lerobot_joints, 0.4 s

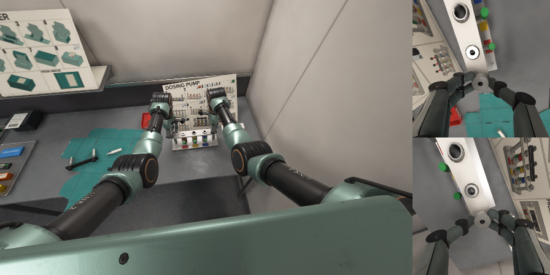R joints 41 -13 47 -10 -88 27, 613 -113 120, 0 -1 -100, 95 -30 0, 21, tips 0 -19 145, 12 19 146, -12 19 146. L joints 41 -13 47 -10 -89 -9, 613 111 120, 0 0 -100, -95 30 0, 21, tips 0 19 145, 12 -18 146, -12 -18 146. Torso joints 909. Base. Head -7 57. Camera 125 -8 806, 54 -7 -84, -13 -99 0
{"right_j1.pos": 41.2, "right_j2.pos": -13.0, "right_j3.pos": 46.8, "right_j4.pos": -10.1, "right_j5.pos": -88.4, "right_j6.pos": 26.5, "right_grip.pos": 17, "right_thumb_x.pos": 0.0, "right_thumb_y.pos": -19.3, "right_thumb_z.pos": 144.5, "right_index_x.pos": 11.5, "right_index_y.pos": 18.6, "right_index_z.pos": 146.0, "right_middle_x.pos": -11.5, "right_middle_y.pos": 18.9, "right_middle_z.pos": 146.2, "left_j1.pos": 41.4, "left_j2.pos": -13.1, "left_j3.pos": 46.5, "left_j4.pos": -9.7, "left_j5.pos": -88.6, "left_j6.pos": -8.7, "left_grip.pos": 16, "left_thumb_x.pos": 0.0, "left_thumb_y.pos": 19.4, "left_thumb_z.pos": 145.3, "left_index_x.pos": 11.5, "left_index_y.pos": -18.5, "left_index_z.pos": 146.4, "left_middle_x.pos": -11.5, "left_middle_y.pos": -18.3, "left_middle_z.pos": 146.1, "t1.pos": 908.5, "forward.pos": 0.0, "left.pos": 0.0, "turn_left.pos": 0.0, "pan.pos": -7.2, "tilt.pos": 57.1}

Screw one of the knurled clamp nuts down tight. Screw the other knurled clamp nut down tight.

{"right_j1.pos": 41.0, "right_j2.pos": -13.0, "right_j3.pos": 47.3, "right_j4.pos": -10.1, "right_j5.pos": -88.6, "right_j6.pos": 75.6, "right_grip.pos": 5, "right_thumb_x.pos": 0.0, "right_thumb_y.pos": -10.9, "right_thumb_z.pos": 141.6, "right_index_x.pos": 11.5, "right_index_y.pos": 11.3, "right_index_z.pos": 143.4, "right_middle_x.pos": -11.5, "right_middle_y.pos": 11.1, "right_middle_z.pos": 144.1, "left_j1.pos": 41.6, "left_j2.pos": -13.0, "left_j3.pos": 46.2, "left_j4.pos": -9.7, "left_j5.pos": -88.6, "left_j6.pos": -57.9, "left_grip.pos": 5, "left_thumb_x.pos": 0.0, "left_thumb_y.pos": 7.5, "left_thumb_z.pos": 140.8, "left_index_x.pos": 11.5, "left_index_y.pos": -10.0, "left_index_z.pos": 143.9, "left_middle_x.pos": -11.5, "left_middle_y.pos": -10.5, "left_middle_z.pos": 143.9, "t1.pos": 908.5, "forward.pos": 0.0, "left.pos": -0.2, "turn_left.pos": 0.0, "pan.pos": -7.2, "tilt.pos": 57.1}
